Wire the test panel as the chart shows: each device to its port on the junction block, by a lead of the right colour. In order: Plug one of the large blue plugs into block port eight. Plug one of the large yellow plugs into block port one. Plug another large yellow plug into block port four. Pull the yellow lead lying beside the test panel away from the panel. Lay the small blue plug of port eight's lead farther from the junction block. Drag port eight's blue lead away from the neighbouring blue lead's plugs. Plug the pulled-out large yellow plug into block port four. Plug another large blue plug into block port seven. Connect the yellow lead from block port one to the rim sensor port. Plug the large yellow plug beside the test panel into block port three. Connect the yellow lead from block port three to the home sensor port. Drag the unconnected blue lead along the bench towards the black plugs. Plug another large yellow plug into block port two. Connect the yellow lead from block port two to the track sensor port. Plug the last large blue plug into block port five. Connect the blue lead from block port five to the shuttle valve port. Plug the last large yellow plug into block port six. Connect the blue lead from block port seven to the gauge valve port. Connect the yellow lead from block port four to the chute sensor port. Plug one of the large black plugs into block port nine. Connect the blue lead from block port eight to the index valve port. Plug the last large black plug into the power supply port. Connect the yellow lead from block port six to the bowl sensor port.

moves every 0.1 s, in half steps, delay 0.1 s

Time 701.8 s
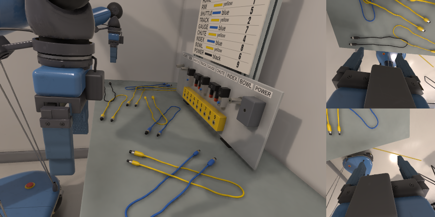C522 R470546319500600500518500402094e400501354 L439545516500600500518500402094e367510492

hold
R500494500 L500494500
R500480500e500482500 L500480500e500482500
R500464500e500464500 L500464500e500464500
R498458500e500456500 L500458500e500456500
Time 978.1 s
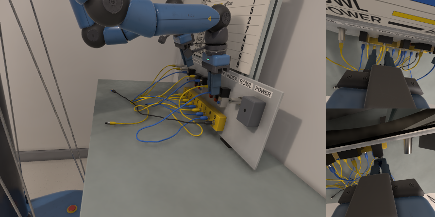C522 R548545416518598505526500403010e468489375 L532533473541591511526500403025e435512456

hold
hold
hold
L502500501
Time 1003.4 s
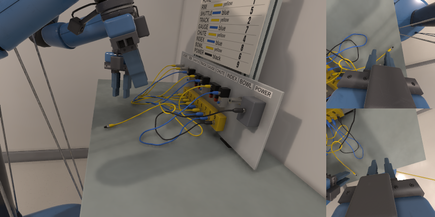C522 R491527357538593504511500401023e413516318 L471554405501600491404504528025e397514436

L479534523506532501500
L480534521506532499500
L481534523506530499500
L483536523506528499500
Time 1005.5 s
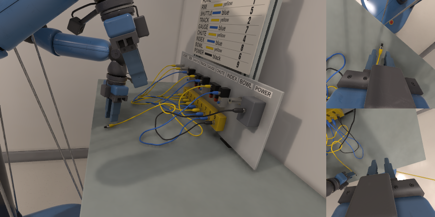C522 R491527357538593504511500401023e413516318 L462581416490599491434500575025e389512434

L498532500
L500518500
L498508500500500500500
hold
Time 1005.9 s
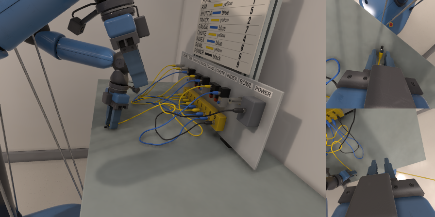C522 R492527357538593504511500401023e413516318 L462587416487599489436500577025e391512432

hold
L500498500500500500474
hold
L500500500
hold
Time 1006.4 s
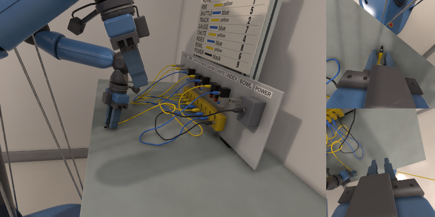C522 R492527357538593504511500401023e413516318 L461587416487598489436500577021e391512432

hold
hold
hold
L500496500
L500488500
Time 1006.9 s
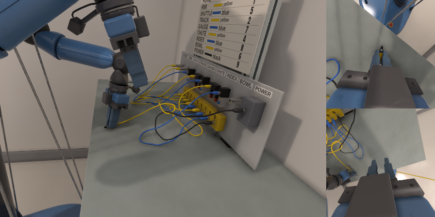C522 R491527357538593504511500401023e413516318 L461587416487598489436500577010e391512432

L500472498500498500500
L501458498500496502500
L504446491499488504500
L509438484497478507500
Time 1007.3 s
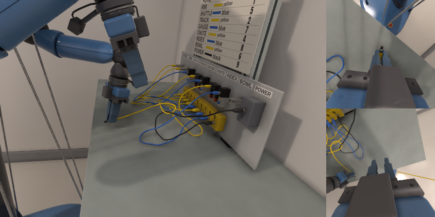C522 R491527357538593504511500401023e413516318 L462580415487598488434500575010e391512432

L512436481496470507500
L513436476496466507500
L515442476496464507500
L517448476493464506500
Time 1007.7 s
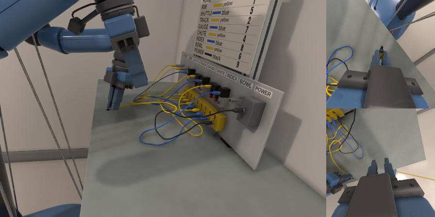C522 R492527357538593504511500401023e413516318 L464566411485597482418498557010e393513432

L519454475493464504500
L523458476494464501500
L525460476494464499500
L525462476494464499500
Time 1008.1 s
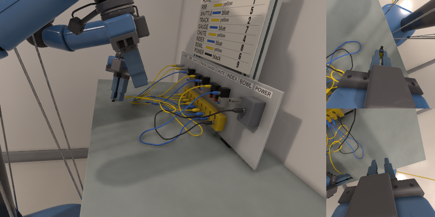C522 R491527357538593504511500401023e413516318 L469556405490596474405499533010e397514432

L528462477496464499500
L530462481496464499500
L533462482496464499500
L535464482498464499500
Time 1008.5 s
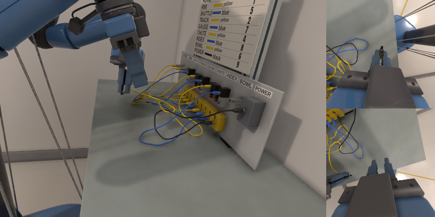C522 R491527357538593504511500401023e413516318 L475547401498595469400500505010e400514432

L540468485498464500500
L544474488498464500500
L549480491500464500500
L554484492500464500500
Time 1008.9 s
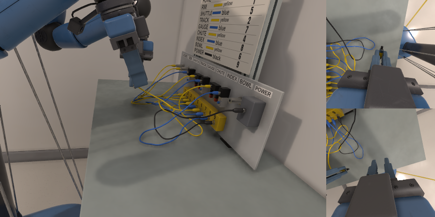C522 R491527357538593504511500401023e413516318 L486541397508595469403500474010e409516430

L558486493500464502500
L558490495500464502500
L559492497500464502500
L559492497502464501500
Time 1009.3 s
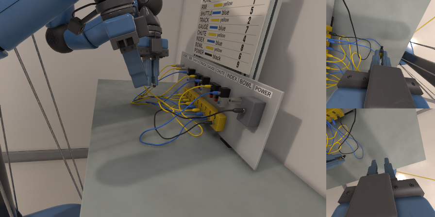C522 R491527357538593504511500401023e413516318 L497538396514595472412499452010e417516429

L561494496502464501500
L561496496502464501500
L559496497502464501500
L559496497502464501500
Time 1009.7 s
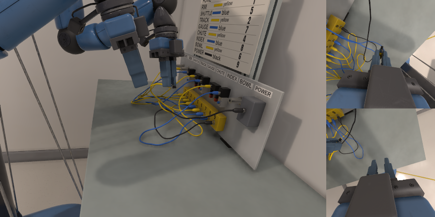C522 R491527357538593504511500401023e413516318 L511537396519596478429498430010e427515426

L559498497500462502500
L559498497500462502500
L557498497503464503500
L555498498503464503500
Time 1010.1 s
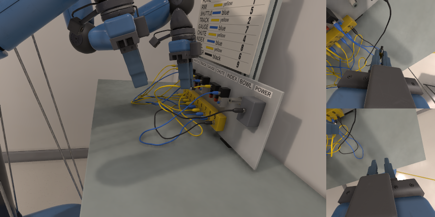C522 R491527357538593504511500401023e413516318 L525537395522597486455498411010e441512422

L552500496502464501500
L549502497502464501500
L547504497500464502500
L543504498500464502500
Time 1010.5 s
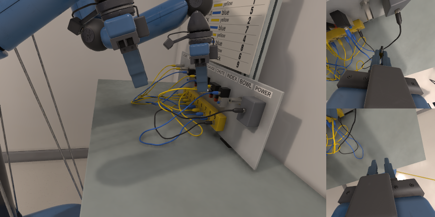C522 R492527357538593504511500401023e413516318 L535538395523597493478499402010e448509420

L531508499501464504500
L520512499501464504500
L513516501503464503500
L509518504503466503500
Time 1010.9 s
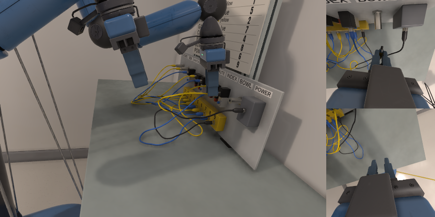C522 R492527357538593504511500401023e413516318 L542541395520598501510499400010e456506416

L512518506500472502500
L515516505499480502500
L522510507500488502500
L527506508
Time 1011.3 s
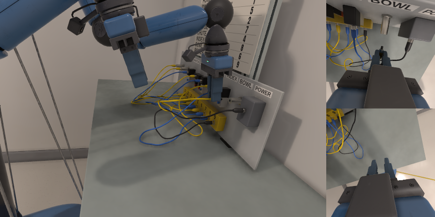C522 R491527357538593504511500401023e413516318 L544544396518598505525500403010e459504416

L524504507
L521500503
L517498504
L515498505
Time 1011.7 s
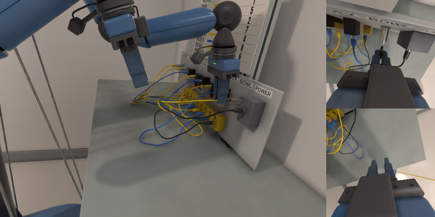C522 R492527357538593504511500401023e413516318 L550545397518598505526500403010e463502415

L511500504
L511500502
L509500502
L508500500
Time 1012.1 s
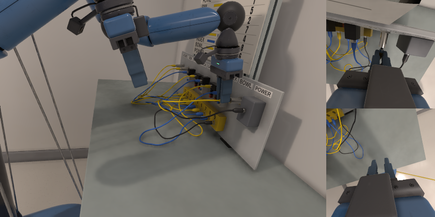C522 R491527357538592504511500401023e413516318 L552545398517598505526501403010e465500415

hold
L506500501
hold
hold
L511498502
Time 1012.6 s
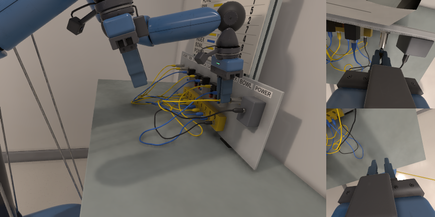C522 R491527357538592504511500401023e413516318 L552545398517598505526501403010e466500415

L515498503
L521498503
L524498505499498496500
L519498504
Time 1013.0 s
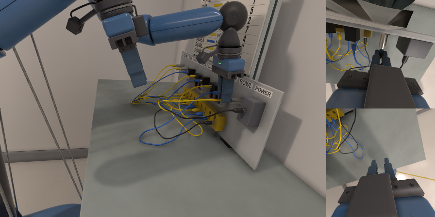C522 R491527357538592504511500401023e413516318 L553545398516599505526501403010e467499415

L506498501
L502498500
L498498499
L496498499
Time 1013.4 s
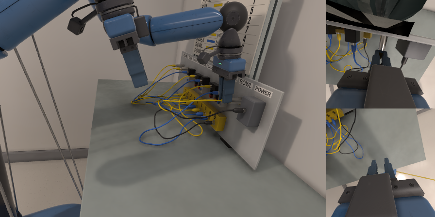C522 R492527357538593504511500401023e413516318 L553545398517598505527500404010e467499416

hold
L498498499
hold
L498498499500500500513
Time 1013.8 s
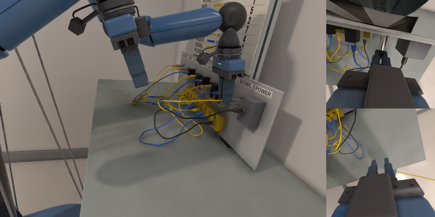C522 R492527357538593504511500401023e413516318 L553545398518598505527500404010e466500416

hold
hold
hold
hold
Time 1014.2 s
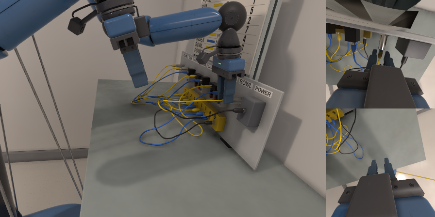C522 R491527357538593504511500401023e413516318 L553545398518598505527500404023e466500415

L498496500
R500500500 L496490499
L491472498
L485450497500500500503
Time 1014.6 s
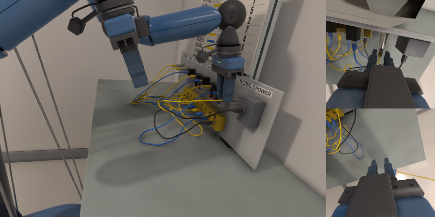C522 R492527357538593504511500401023e413516318 L552543398518598505527500404023e466500415

L481436496501500498500
L478432493501500496509
L463440490502500491500
L445454486505500487506
